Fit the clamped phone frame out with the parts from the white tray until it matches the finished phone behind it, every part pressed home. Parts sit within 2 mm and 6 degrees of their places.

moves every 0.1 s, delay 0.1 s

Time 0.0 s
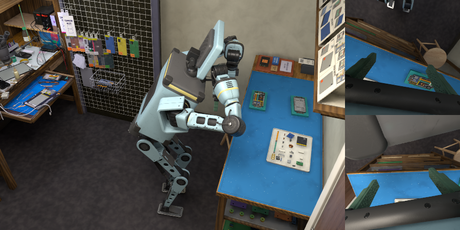C540 R563794629500600500514500599110e578776562 L591805688500600500514500599110e600772761

hold
L502501501
L504502504e497498506
L509505508500501500500e494496512
L516508512
L523512517500502500500
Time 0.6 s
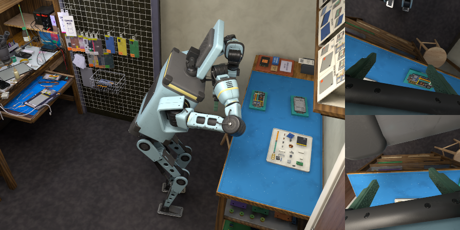C540 R563794629500600500514500599110e577775562 L593807690500600500515500599110e598772764

L529515521500502500500
L532515522500502500500
L533516521500502500500e493513517
L533517522500502500500
L532517523500503499500
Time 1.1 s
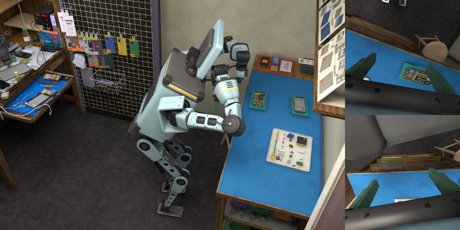C540 R563794629500600500514500599110e577776562 L609815701500600500518500598110e595779774

L532516524500503499500
L534516525
L534517525500502500500
L533518524500503499500
L533519525500503499500
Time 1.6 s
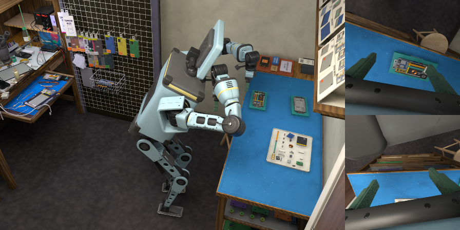C540 R563794629500600500514500599110e578776562 L627824715499600499523501597110e592786780

L533519524
L534519525501502500500e499505502
L536517525501502500500
L535515525500502499500
L533515524500503499500
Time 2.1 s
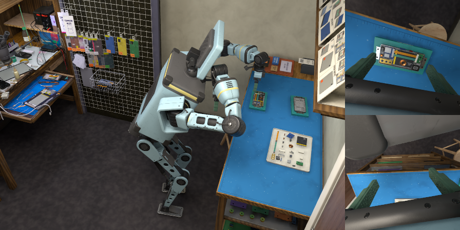C540 R563794629500600500514500599110e578776562 L645834728499600500527500596110e591791782

L530514522
L525512518500502499500
L518509513
L511506507
L506502503
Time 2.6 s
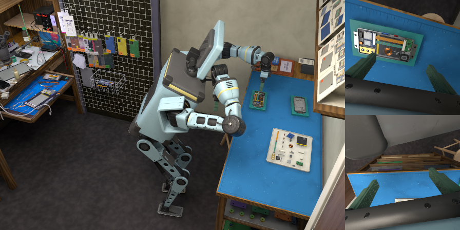C540 R563794629500600500514500599110e578776562 L658840739500600500530500595110e593794779

hold
hold
hold
L498500496
L496501490
L492502481
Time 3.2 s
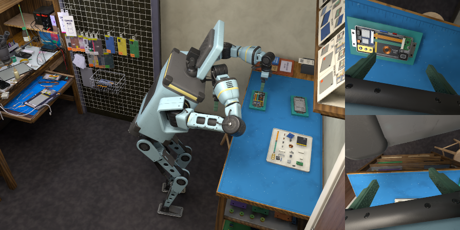C540 R563794629500600500514500599110e578776562 L659841738500600500530500595110e594794779

L488502473e504498495
L484503465
L483503461
L484502463500501501500
L486502469
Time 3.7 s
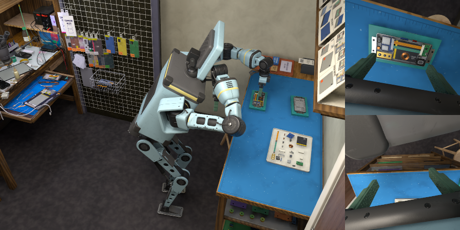C540 R563794629500600500514500599110e578776563 L653842723501600500530500595110e596794775

L490501478
L494500487
L497500494
hold
hold
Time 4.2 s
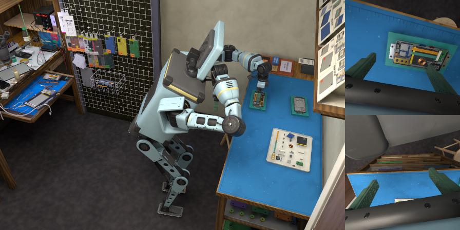C540 R563794629500600500514500599110e578776563 L648842713500600500531500595110e599795771

hold
B502500497
B508500487
B517499472
B526499457
L503502498 B533498445
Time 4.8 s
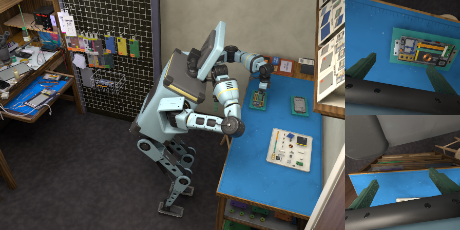C540 R564794626500600500517500598110e577776559 L652842706500600500535500594110e606795767

B539497436
B542497430
B544497427
B543497428
B542497430
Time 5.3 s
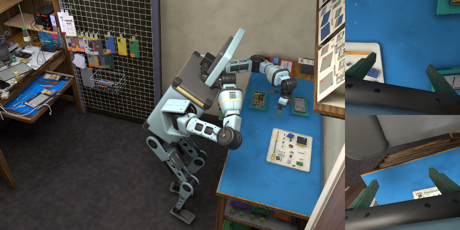C540 R573794606500600500540500591110e568776539 L677843663500600500556500583110e646795733

B538497437
B532497447
B524498459
B516499473
B507500487
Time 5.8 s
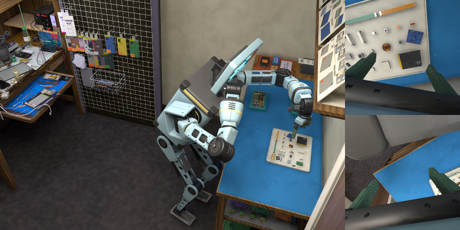C540 R576794587500600500559500580110e556776522 L690843620499600501573500569110e675795695

hold
hold
hold
hold
hold
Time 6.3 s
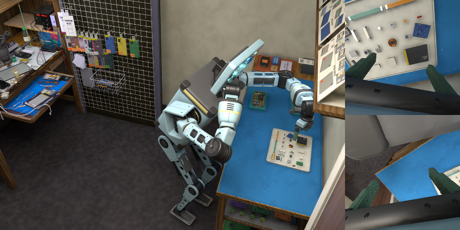C540 R575794586500600500561500579110e555776521 L690842616500600500574500567110e677795691

hold
hold
L500500501500499500460
L500500501500497500460
L499501503500494500460
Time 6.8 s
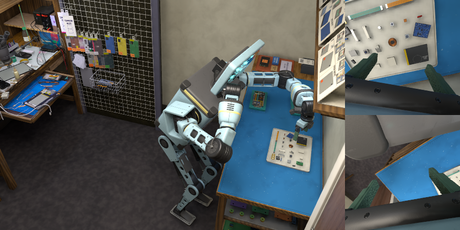C540 R575794585500600500561500579110e555776521 L691843616500600500574500568098e677795691

L499502505500491500460
L499502506500488500472
L499501506500486500500
L499502507500484500500
L498502508500483500500
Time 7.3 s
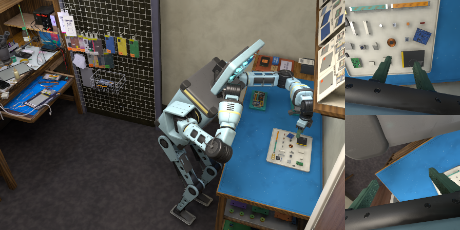C540 R575794585500600500561500579110e555776521 L690843619500600500558500581048e677796694

L498502508500484500500
L498502508500484500500
L499502507500484500500
L499502507500484500500
L498502507500484500500e499497508
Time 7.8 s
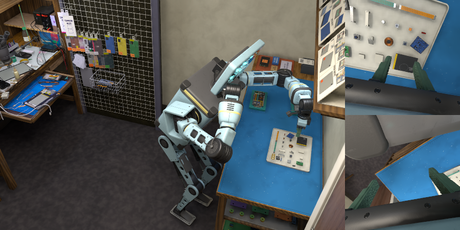C540 R575794585500600500561500579110e555776521 L689844623500600500531500595048e677797698

L498501508500483500500
L499501508500483500500
L499503508500484501500
L500501507500484500500
L499501507500484500500
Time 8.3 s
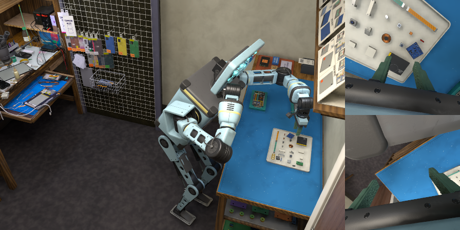C540 R575794585500600500561500579110e555776521 L688845627500600500500500600048e676796703

L498501507500484500500
L499501508500484500500
L499502508500484500500
L499502507500484500500
L499502507500484500500
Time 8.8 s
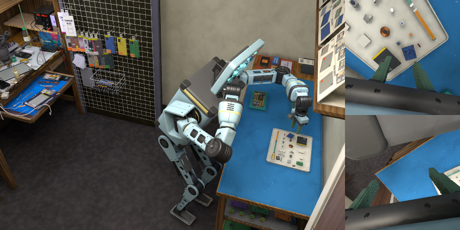C540 R575794585500600500561500579110e555776521 L688846631500600500470500595048e675797707

L499501507500483500500
L498502508500484500500e499497508
L499502508500484500500
L499502508500484500500
L499500506500485500500
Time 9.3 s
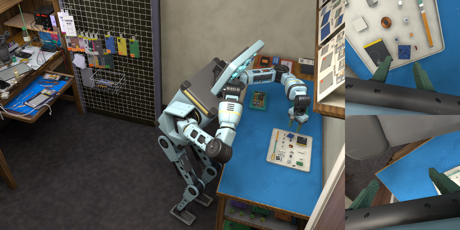C540 R575794585500600500561500579110e555776521 L687847635500600500442500582048e675797711

L499502505500487500500
L500501504500489500500
L500501503500493500500
L499500502500496500500
hold
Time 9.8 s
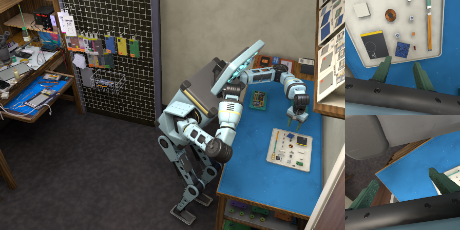C540 R575794585500600500561500579110e555776521 L687848637500600500428500569048e674797713

hold
hold
L500502500500500500495
L501504500
L500508499
L500511498
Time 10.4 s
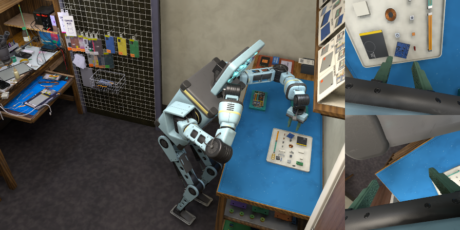C540 R575794585500600500561500579110e555776521 L687849637500600500427500568043e674798714

L501514498
L502516498500501501500
L501518498
L500518498
L500516499
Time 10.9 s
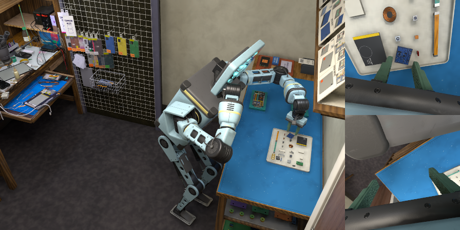C540 R575794585500600500561500579110e555776521 L687857636499600500427499569043e674801713

L499513500
L499508500
L499505500
hold
hold
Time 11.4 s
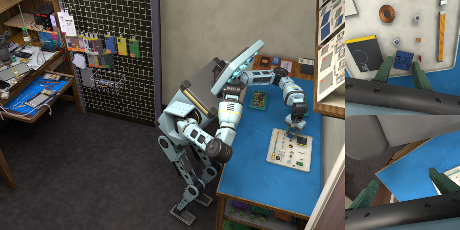C540 R575794585500600500561500579110e555776521 L687862636499600500427500569043e674803712

hold
L500500500
L500501500500500500497
hold
L500501500500500500497
hold
L500500500500500500497
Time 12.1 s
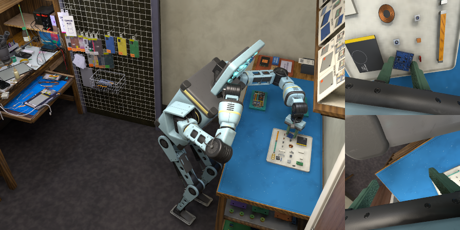C540 R575794585500600500561500579110e555776521 L687863636499600500427500569037e674804712

hold
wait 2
L500497500e500495499
L500493500
L500486500
L500481502
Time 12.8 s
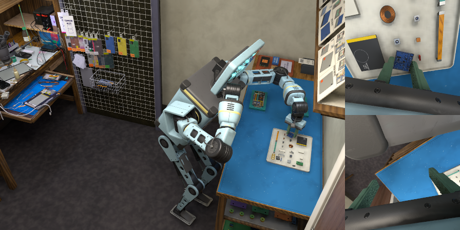C540 R575794585500600500561500579110e555776521 L687861636499600500427500569036e674802712

L503475505500504500500
L506475510500508500500
L513480517500512500500
L518487523500515500500
L521491527501517500500
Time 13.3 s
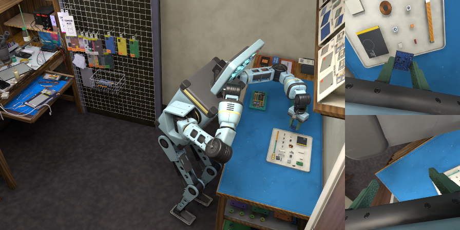C540 R575794585500600500561500579110e555776521 L690849642500600500438500578036e673798716

L521492528501517500500
L519493527500516500500
L518494528500516500500
L519493529500516500500
L520492529500517500500e493494516
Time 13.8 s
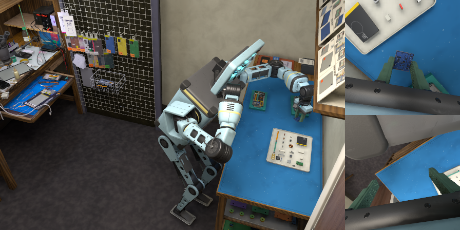C540 R575794585500600500561500579110e555776521 L701845657500600500464500593036e670797726

L519492528500517499500
L518492527500517499500
L519492527500516500500
L520493528501516500500
L520494528501516500500
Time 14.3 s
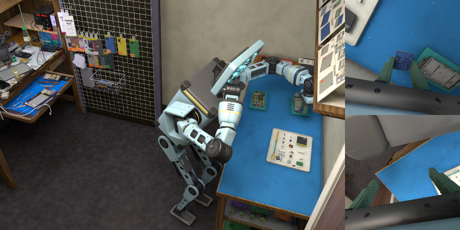C540 R575794585500600500561500579110e555776521 L711841672500600500495500600036e666795733

L519494527500516500500
L516495523500514500500
L512497518500510500500
L508498512500507499500
L505498508500504499500
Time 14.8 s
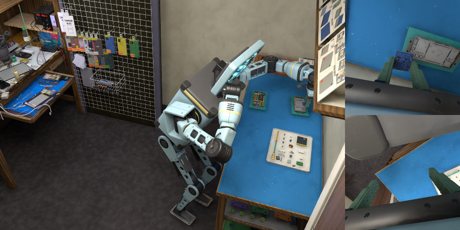C540 R575794585500600500561500579110e555776521 L719838685500600500519500598036e664795736

L503498504
hold
hold
hold
L499502501500501500500
L498504502
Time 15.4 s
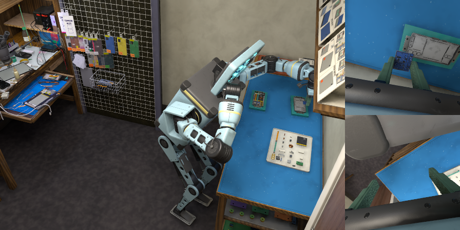C540 R575794585500600500561500579110e555776521 L720838686501600500521500598036e664795737

L497507506
L497509509
L495513513
L494516516
L494517517
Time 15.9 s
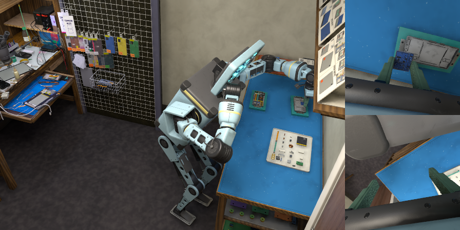C540 R575794585500600500561500579110e555776521 L718843691501600500522500598036e661796741

L495517516500501500500
L495518514
L496519511
L497518506
L499515503
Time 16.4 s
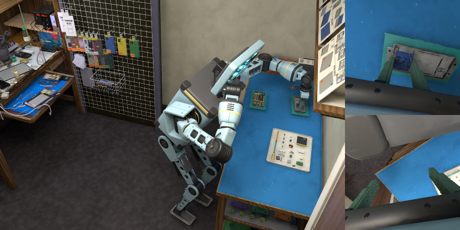C540 R575794585500600500561500579110e555776521 L716853698500600500523500597036e656798747

L499511501
L499507501
hold
hold
L500500500
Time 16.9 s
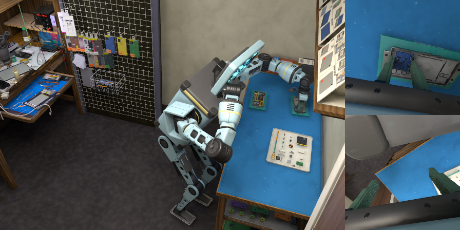C540 R575794585500600500561500579110e555776521 L715857698501600500523500597036e656798748

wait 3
L501501500
L502502501500501501500
L502503501
L501504501
L500504500
L500503500
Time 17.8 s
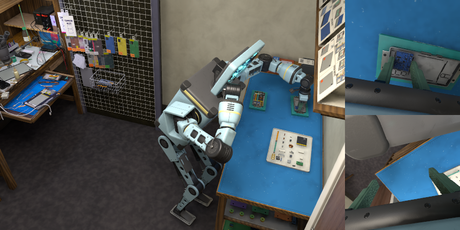C540 R575794585500600500561500579110e555776521 L716858699499600500524500597036e656799747

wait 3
L500500500
hold
L500501501
hold
L501501501
L501501501
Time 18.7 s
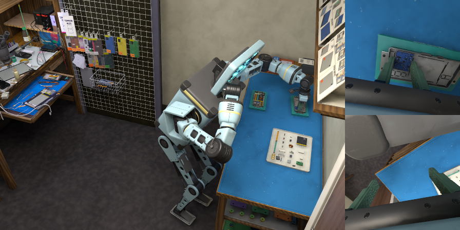C540 R575794585500600500561500579110e555776521 L716859699500600500524500597036e656799747

L500502500
hold
L500500500
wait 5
L499500499
hold
hold
hold
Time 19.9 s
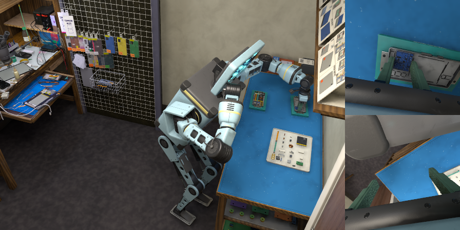C540 R575794585500600500561500579110e555776521 L716859699500600500524500597036e656799747

L500500500500500500504
hold
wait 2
L500499500
L500498500
L499496500
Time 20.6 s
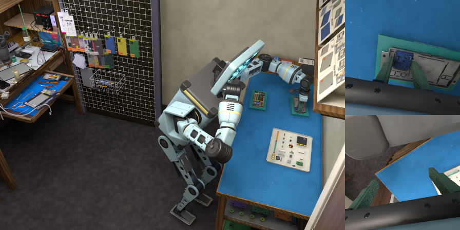C540 R575794585500600500561500579110e555776521 L716859699500600500524500597040e656799747

L498496500
L498496500
L498498500
L498499500
hold
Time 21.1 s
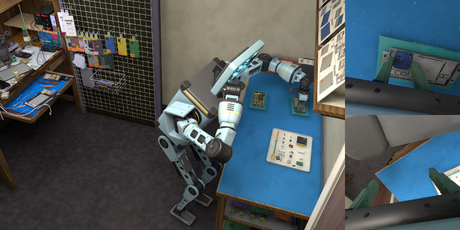C540 R575794585500600500561500579110e555776521 L715857699500600500524500597040e656798748

hold
L500500500500500500497
hold
L500500500500500500497
hold
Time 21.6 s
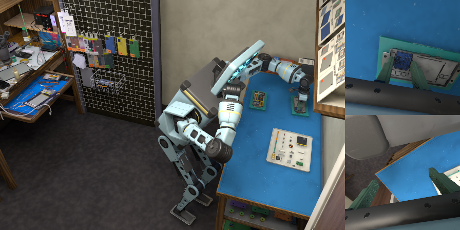C540 R575794585500600500561500579110e555776521 L715857699500600500524500597037e655798748

L500500500500500500497
hold
L500500500500500500497
hold
L500500500500500500497
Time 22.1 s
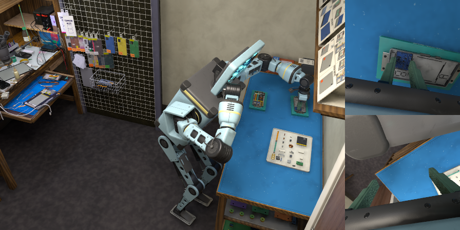C540 R575794585500600500561500579110e555776521 L715857699500600500524500597029e655798748

hold
L500500500500500500497
hold
L500500500500500500497
hold
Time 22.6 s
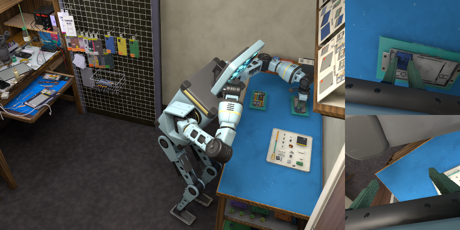C540 R575794585500600500561500579110e555776521 L715857699500600500524500597023e655798748

L500500500500500500497
hold
L500500500500500500497
hold
L500500500500500500497
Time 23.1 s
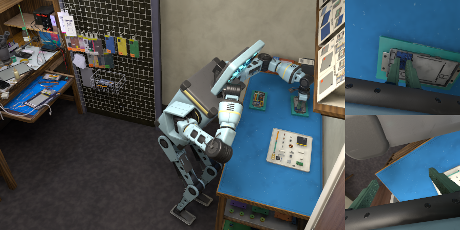C540 R575794585500600500561500579110e555776521 L715857699500600500524500597014e655798748

hold
L500500500500500500497
hold
L500500500500500500497
hold
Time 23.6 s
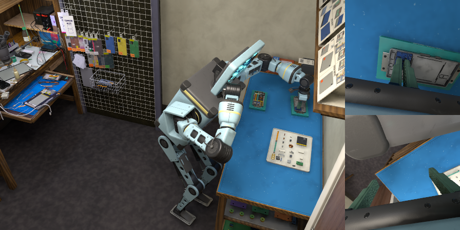C540 R575794585500600500561500579110e555776521 L715857699500600500524500597005e655798748

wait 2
L501501500
L501503501
L501504501
L501503500
L500503500
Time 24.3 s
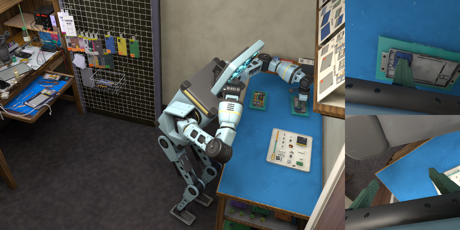C540 R575794585500600500561500579110e555776521 L715858699500600500524500597000e655799748

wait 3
L500501500
hold
L500501501
L500502501
hold
hold
L500503501
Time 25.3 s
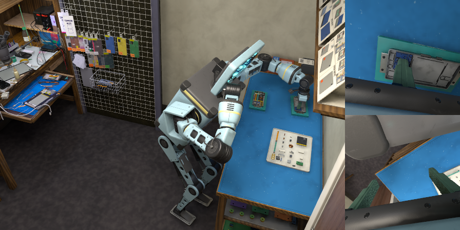C540 R575794585500600500561500579110e555776521 L715859699500600500524500597000e655799748

L500504501
L501505501
L501506501
L501501500500500500500
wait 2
L500501501
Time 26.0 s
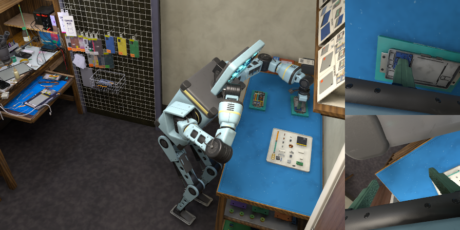C540 R575794585500600500561500579110e555776521 L715859699500600499524501597000e655799748

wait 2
L500496501501500500500
L500491500
L500483498
L497477494500501500534
L493480479
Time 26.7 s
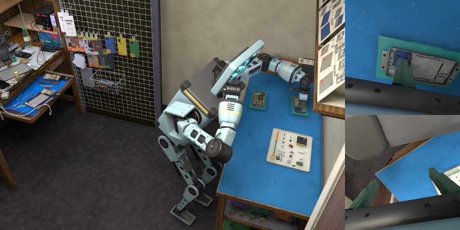C540 R575794585500600500561500579110e555776521 L715856699500600500524500597000e655798748

L489488463500501500500
L487496454
L487500452500502500500
L486501452
L486500453500501501500e517500474
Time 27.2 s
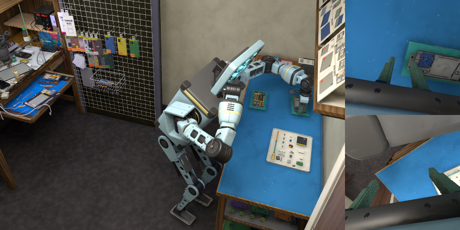C540 R575794585500600500561500579110e555776521 L710850680500600500526499597034e661799740

L484500454500501501500
L483500455500501500500
L484500454499502500500
L486501453
L488501453500501500500
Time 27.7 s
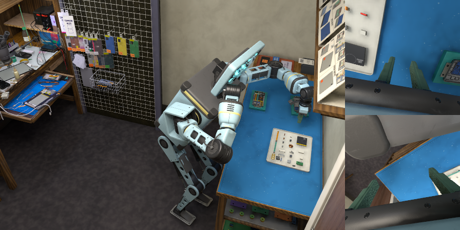C540 R576795585500600500561500579110e555777521 L701850655500600501528500596034e670800725

L488501452500501500500
L488502452500502500500
L487503453
L485502453500501500500e505499459
L485500453500501500500
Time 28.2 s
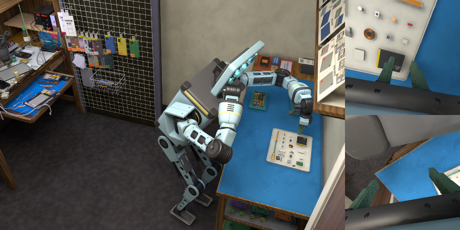C540 R576795585500600500561500579110e555777521 L695851630500600501531499595034e676801704

L485499452
L486499452499502500500
L487498452
L487499453
L489501455500501499500e489496456
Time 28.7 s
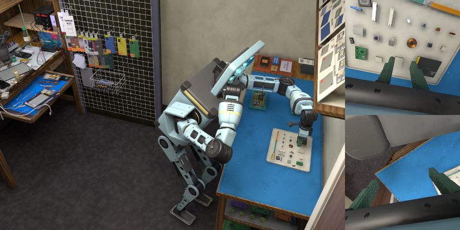C540 R575794585500600500561500579110e555777521 L687850604499600501533499594034e676801680

L491502457500502499500
L493503462
L495507469
L498504479
L498503488499501500500
